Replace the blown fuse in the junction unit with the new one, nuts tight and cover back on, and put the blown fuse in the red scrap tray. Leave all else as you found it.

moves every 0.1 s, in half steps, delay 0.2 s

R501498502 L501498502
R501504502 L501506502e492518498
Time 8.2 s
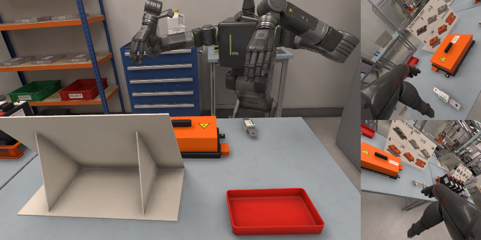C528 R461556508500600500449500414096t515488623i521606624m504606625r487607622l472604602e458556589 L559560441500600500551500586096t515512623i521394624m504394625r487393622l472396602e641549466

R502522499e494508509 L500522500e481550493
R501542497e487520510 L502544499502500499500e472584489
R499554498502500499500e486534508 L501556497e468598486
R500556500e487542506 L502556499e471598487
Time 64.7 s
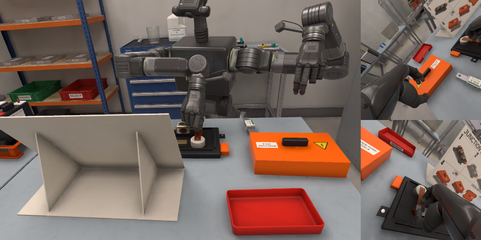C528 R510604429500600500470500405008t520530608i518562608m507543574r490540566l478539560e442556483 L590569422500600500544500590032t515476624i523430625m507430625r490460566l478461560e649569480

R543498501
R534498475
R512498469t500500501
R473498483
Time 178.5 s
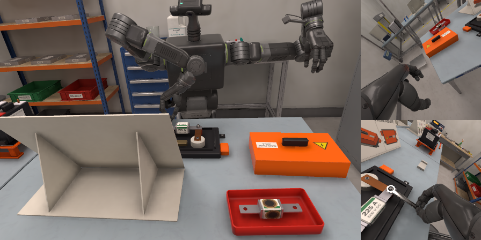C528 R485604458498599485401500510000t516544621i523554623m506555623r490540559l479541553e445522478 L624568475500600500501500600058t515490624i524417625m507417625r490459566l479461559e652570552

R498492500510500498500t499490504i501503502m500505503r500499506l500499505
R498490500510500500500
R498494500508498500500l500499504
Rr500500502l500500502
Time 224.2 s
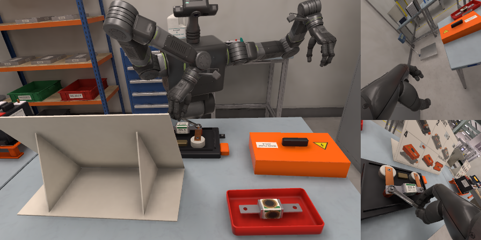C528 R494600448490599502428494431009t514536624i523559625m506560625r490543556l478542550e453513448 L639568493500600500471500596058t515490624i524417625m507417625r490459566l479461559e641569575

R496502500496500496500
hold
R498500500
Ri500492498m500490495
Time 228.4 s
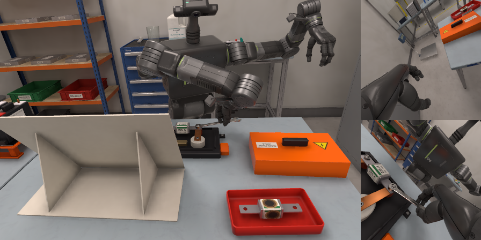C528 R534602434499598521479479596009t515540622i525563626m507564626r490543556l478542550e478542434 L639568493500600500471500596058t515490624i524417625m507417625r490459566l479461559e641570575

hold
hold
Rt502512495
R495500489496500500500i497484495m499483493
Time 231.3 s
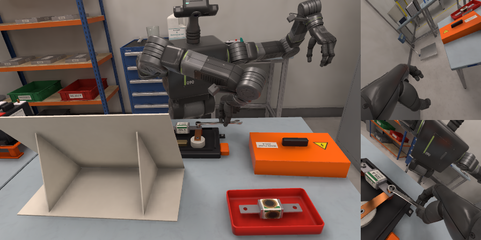C528 R534601433488599509487490599009t515538623i524562625m507562626r490543556l478542550e481538436 L639568492500600500471500596058t515490624i524417625m507417625r490459566l479461559e641570575

R498496504
hold
R498494504
hold
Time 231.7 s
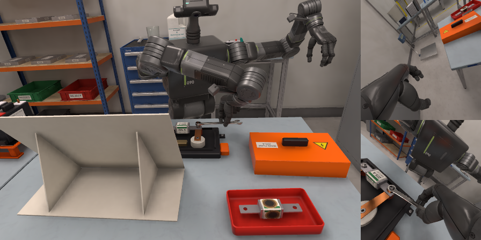C528 R534601433488599509487490599009t515538623i524562625m507562626r490543556l478542550e481538436 L639569492500600500471500596058t515490624i524417625m507417625r490459566l479461559e641570575

hold
Ri499492498
hold
hold
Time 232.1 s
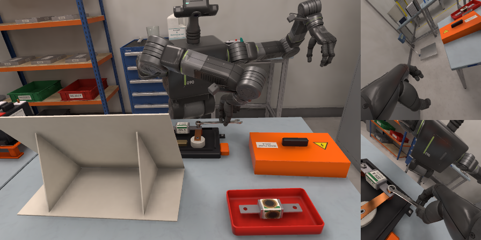C528 R534601433488599509487490599009t515538623i524562625m507562626r490543556l478542550e480538436 L639569492500600500471500596058t515490624i524417625m507417625r490459566l479461559e641570575

hold
R496498504
hold
hold
hold
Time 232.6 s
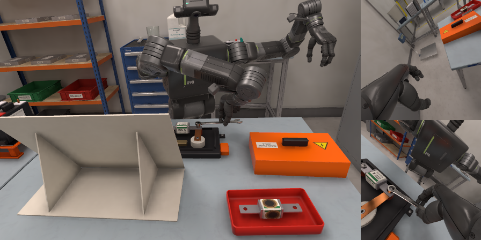C528 R534601433488599509487490599009t515538623i524562626m507562626r490543556l478542550e480538436 L639569492500600500471500596058t515490624i524417625m507417625r490459566l479461559e641570575

R498478502
R498458502
R498438502
R498432502
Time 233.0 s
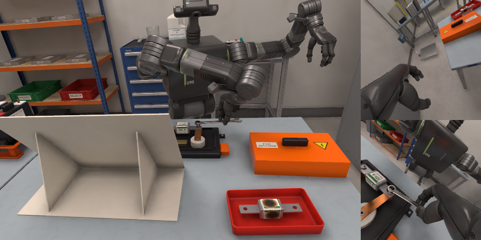C528 R534598433488599509487490599009t515538623i524562626m507562626r490543556l478542550e480537436 L639569492500600500471500596058t515490624i524417625m507417625r490459566l479461559e641570575

R498438500
R498454500t502519492i498491497m499491497
R498476502
R498488502
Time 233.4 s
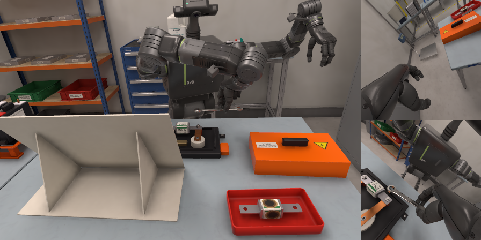C528 R534587433488599508487490599009t515538623i524562626m507562626r490543556l478542550e480533438 L639568492500600500471500596058t515490624i524417625m507417625r490459566l479461559e641570575

hold
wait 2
B498501496
B493503483
B486506465
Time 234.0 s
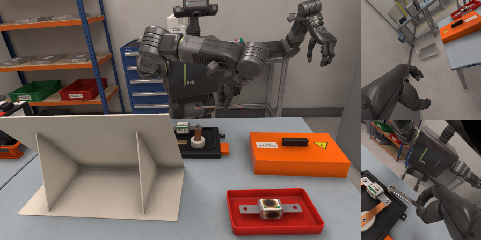C528 R534585433488599509487490599009t515539623i524562626m506563626r490543556l478542550e480531439 L639569492500600500471500596058t515490624i524417625m507417625r490459566l479461559e641570575

B480510448
B476513438
B474514432
B475513436
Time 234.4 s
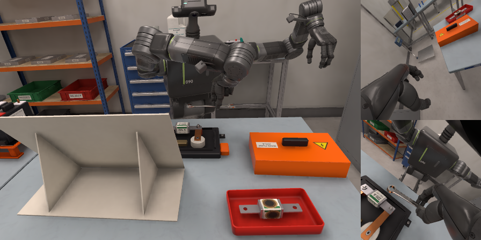C528 R528585435488599510494490599009t515539623i524562626m506563626r490543556l478542550e472531447 L636569488500600500477500597058t515490624i524417625m507417625r490459566l479461559e645570569

B478511442
B483508456
B491504476
hold
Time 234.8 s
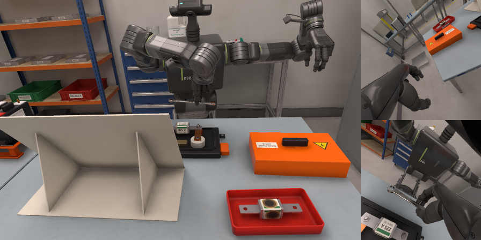C528 R509585447490599511514490599009t515539623i524562626m506563626r490543556l478542550e458532466 L626568476500600500497500600058t515490624i524417625m507417625r490459566l479461559e650570555

hold
R498500498
hold
hold
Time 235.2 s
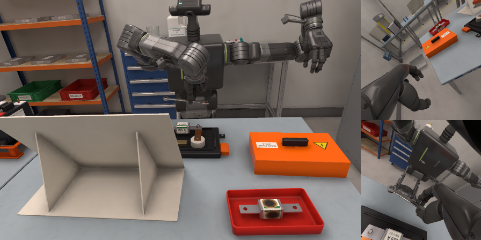C528 R505585449491599512518490598009t515539623i524562626m506563626r490543556l478542550e455532471 L623568473500600500501500600058t515490624i524417625m507417625r490459566l479461559e651569551

R482498504500484498500
R466498503499470496500
R454500503499460496500
R454500503499460496500t503520491i499492497m499490496
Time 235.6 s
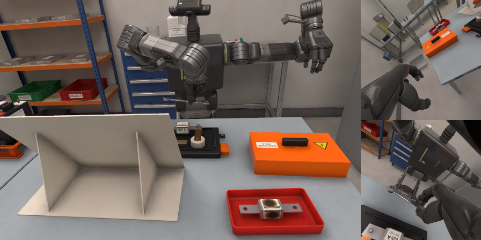C528 R505585449491599512515490598009t515539623i524562626m506563626r490543556l478542550e455532471 L623568473500600500501500600058t515490624i524417625m507417625r490459566l479461559e651570551

R456500505499460496500e489486508
R456498505499460496500e494476511
R454498503499458496500e495470515
R454498503499460496500e495470515
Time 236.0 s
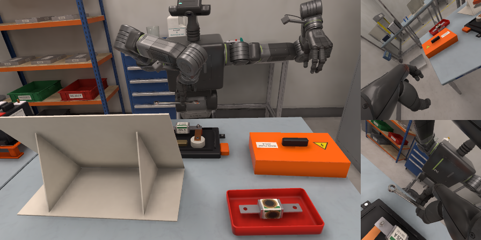C528 R496585449491599509488490599009t515539622i524563626m506563626r490543556l478542550e452531471 L623569473500600500501500600058t515490624i524417625m507417625r490459566l479461559e651570551

R456500503500460498500e489478515
R456500503500460498500e482484512
R456500503499460496500e478486511
R454500503499460496500
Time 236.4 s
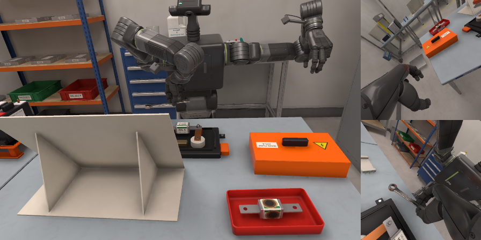C528 R489586450492599506465491593009t515540622i524563626m506563626r490543556l478542550e450525475 L623569473500600500501500600058t515490624i524417625m507417625r490459566l479461559e651570551

R456500505499460496500t501519492i498490497
R456500505499460496500e473484516
R456500503499460496500e476474523
R456498503499460496500e476474523
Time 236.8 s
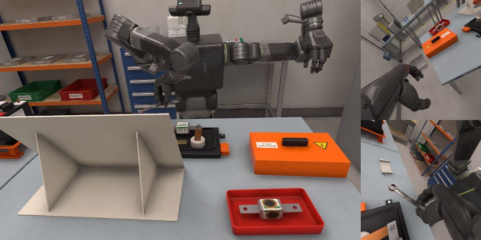C528 R479586450493600503438493578009t515540622i524563626m506563626r490543556l478542550e444523477 L623568473500600500501500600058t515490624i524417625m507417625r490459566l479461559e651570551

R456498503499460496500
R456500503499460496500
R454500503499460496500
R454500503499460496500
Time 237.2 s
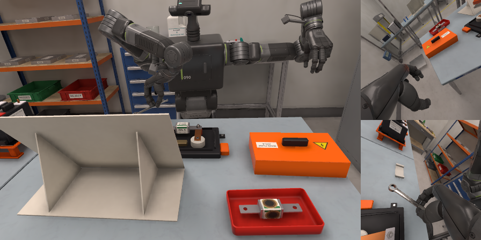C528 R471587450496600502419496558009t515540622i524563626m506563626r490543556l478542550e438519481 L623568473500600500501500600058t515490624i524417625m507417625r490459566l479461559e651569551

R456500503499460496500
R456500503499460496500
R456500503500460498500
R456500503500460498500
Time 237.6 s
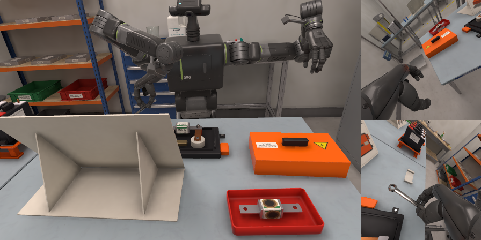C528 R463587450498600500406498534009t515540622i524563626m506563626r490543556l478542550e428519485 L623568473500600500501500600058t515490624i524417625m507417625r490459566l479461559e651570551

R456500505498460500500e453500532
R456500503498460502500e456500534
R458500503497460505500
R458500503497460505500
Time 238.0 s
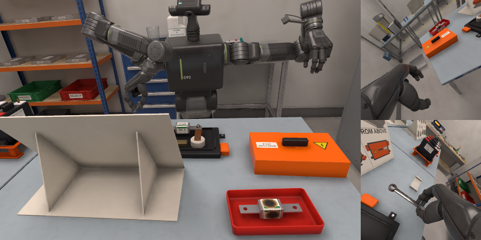C528 R454588451500600500400500507009t515540622i524563626m506563626r490543556l478542550e418519491 L623569473500600500501500600058t515490624i524417625m507417625r490459566l479461559e651570551

R458500503496460503500
R458500504498462502500
R472500504498476502500
R488500502
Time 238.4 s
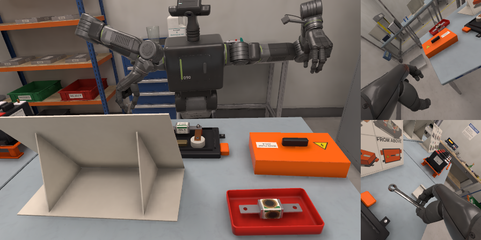C528 R446588451498600498402497479009t515540622i524563626m506563626r490543556l478542550e408521498 L623568474500600500501500600058t515490624i524417625m507417625r490459566l479461559e651570551

hold
R500498500500500500500
R498498500
hold
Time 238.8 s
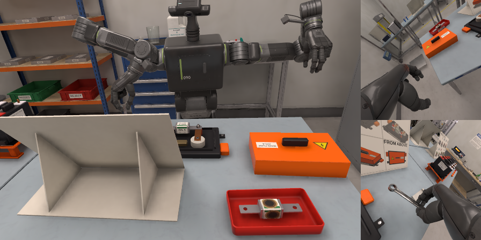C528 R443588451497600497405496469009t515540622i524563626m506563626r490543556l478542550e404523501 L623568474500600500501500600058t515490624i524417625m507417625r490459566l479461559e651570551

hold
hold
hold
R498498498
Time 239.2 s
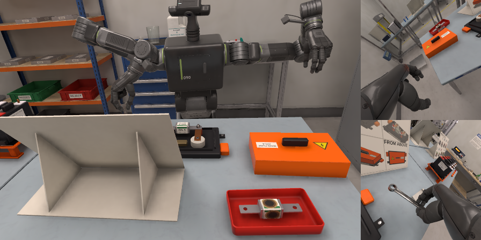C528 R443588451497600497405496469009t515540622i524563626m506563626r490543556l478542550e404523501 L623568474500600500501500600058t515490624i524417625m507417625r490459566l479461559e651570551

hold
hold
hold
R482500502498484500500
R466502503498470502500
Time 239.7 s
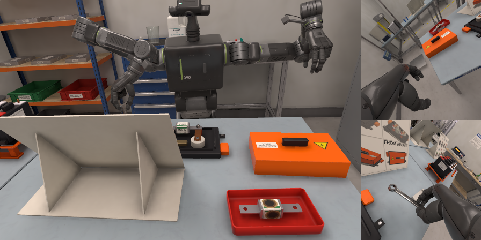C528 R443588451497600497405496469009t515540622i524563626m506563626r490543556l478542550e404523501 L623568474500600500501500600058t515490624i524417625m507417625r490459566l479461559e651570551

R454502505498460502500t500519491i499491498
R456500503496458503500
R458500503496460503500e437558554
R458500503496460503500e438572556
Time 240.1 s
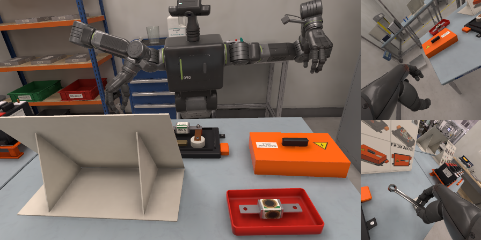C528 R437588451497600496413495451008t514540622i524563626m506563626r490543556l478542550e397527507 L623568474500600500501500600058t515490624i524417625m507417625r490459566l479461559e651570551

R456502503498460502500e441582559
R456502503496460503500
R455502501496460503500t502518492m500488495
R457500501496460503500
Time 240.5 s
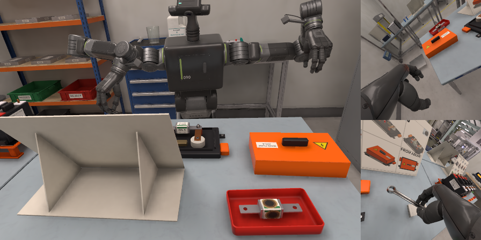C528 R428589452496600493430492429008t513540622i524563626m506564627r490543556l478542550e385539518 L623568474500600500501500600058t515490624i524417625m507417625r490459566l479461559e651570551

R456500503499460504500
R456500503499460504500
R455500501496460503500
R457502501496458503500
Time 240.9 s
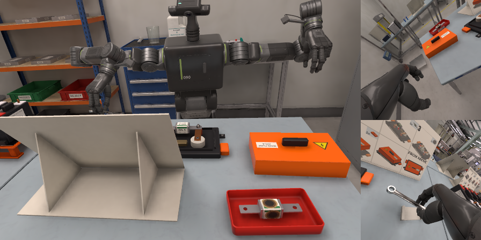C528 R420589452496599491452490413008t513540622i524563626m506564627r490543556l478542550e378553532 L623568474500600500501500600058t515490624i524417625m507417625r490459566l479461559e651570551

R462506502496458503500
R465512501499462504500
R470536502498470502500t503518492
R476562501498480502500
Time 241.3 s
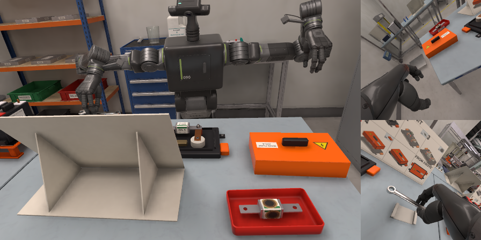C528 R412590452498599488478488403008t513540622i524563626m506564627r490543556l478542550e376567543 L623568474500600500501500600058t515490624i524417625m507417625r490459566l479461559e651570551

R484576501
R494572499
R500558500
R502544500
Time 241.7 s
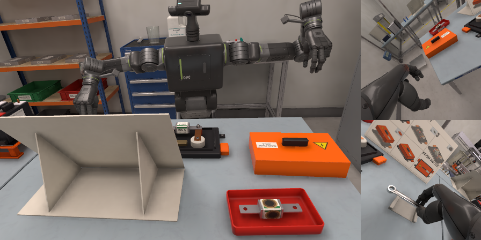C528 R408602452498599487490487401008t514540622i524563626m506564627r490543556l478542550e376574551 L623568474500600500501500600058t515490624i524417625m507417625r490459566l479461559e651570551

R502526500
R502514500500500502500
R500506500501500504500
Rt502514495i499493498m499490497
